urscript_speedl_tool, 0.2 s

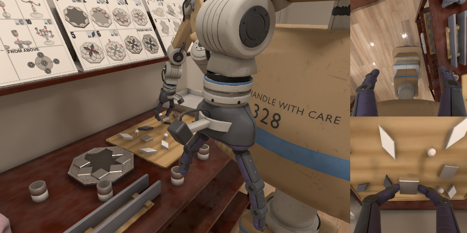R -51 435 997, -19 97 17, -66 0 -75, 37, tips 0 -27 146, 0 27 146. L 66 244 279, 0 100 0, -64 0 77, 126, tips 0 75 146, 0 -74 147. Base. Camera 1276, 0 40 92, 100 -1 0

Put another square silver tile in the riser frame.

speedl(in_tool([-0.015, 0.212, 0.003, -0.05, -0.01, -0.06]), a=5) # right
rq_move(211) # right
set_thumb([0.000, 0.000, 0.000]) # right
set_index([0.000, 0.000, 0.000]) # right
speedl(in_tool([0.000, 0.000, 0.000, 0.00, 0.00, 0.00]), a=5) # left
rq_move(0) # left
set_thumb([0.000, 0.000, 0.000]) # left
set_index([0.000, 0.000, 0.000]) # left
set_base([0.000, 0.000, 0.00])
